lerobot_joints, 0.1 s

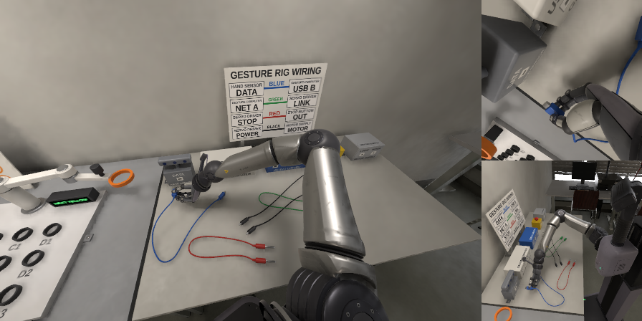R joints 115 43 46 106 124 18 -24, 541 -15 65, 50 86 -15, -12 -10 -99, 7, tips 13 31 103, 20 50 105, 5 51 104, -9 36 47. Torso joints 680. Base. Camera 122 -44 558, 62 -37 -69, -51 -86 0
{"j1.pos": 114.7, "j2.pos": 43.4, "j3.pos": 46.4, "j4.pos": 106.1, "j5.pos": 123.7, "j6.pos": 18.0, "j7.pos": -23.9, "grip.pos": 9, "thumb_x.pos": 12.6, "thumb_y.pos": 31.0, "thumb_z.pos": 103.0, "index_x.pos": 20.0, "index_y.pos": 50.1, "index_z.pos": 105.0, "middle_x.pos": 4.6, "middle_y.pos": 50.8, "middle_z.pos": 104.4, "ring_x.pos": -8.5, "ring_y.pos": 35.6, "ring_z.pos": 46.8, "t1.pos": 680.5, "forward.pos": 0.0, "left.pos": 0.0, "turn_left.pos": 0.0}

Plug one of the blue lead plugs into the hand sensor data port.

{"j1.pos": 109.8, "j2.pos": 45.9, "j3.pos": 50.3, "j4.pos": 104.8, "j5.pos": 124.8, "j6.pos": 18.1, "j7.pos": -29.1, "grip.pos": 0, "thumb_x.pos": 14.8, "thumb_y.pos": 45.6, "thumb_z.pos": 96.9, "index_x.pos": 18.6, "index_y.pos": 41.6, "index_z.pos": 101.8, "middle_x.pos": 4.4, "middle_y.pos": 43.3, "middle_z.pos": 101.2, "ring_x.pos": -8.5, "ring_y.pos": 35.3, "ring_z.pos": 47.5, "t1.pos": 680.5, "forward.pos": -0.1, "left.pos": 0.0, "turn_left.pos": 0.0}
